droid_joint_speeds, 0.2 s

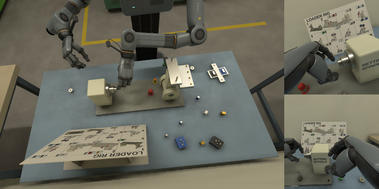R joints -42 37 40 129 -91 47 -173, 398 -352 193, 40 54 -74, 91 -33 26, 29, tips 17 24 124, 26 69 125, 6 70 125, -13 40 66. L joints 52 13 -70 104 4 -85 101, 509 -188 133, 20 -36 -91, -98 -9 -18, 20, tips 17 -21 123, 26 -72 125, 6 -43 75, -13 -41 66. Torso joints 574. Base. Camera 851 -77 752, -40 -1 -92, 10 99 -5

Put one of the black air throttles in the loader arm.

[0.00, -0.01, -0.01, 0.00, 0.00, 0.00, -0.01, 0.70, 0.000, 0.000, 0.000, 0.000, 0.000, 0.000, 0.000, 0.000, 0.000, 0.000, 0.000, 0.000, 0.03, 0.23, 0.02, 0.34, 0.39, 0.09, -0.52, 0.79, 0.000, 0.000, 0.000, 0.000, 0.000, 0.000, 0.000, 0.000, 0.000, 0.000, 0.000, 0.000, 0.003, 0.000, 0.000, 0.00]
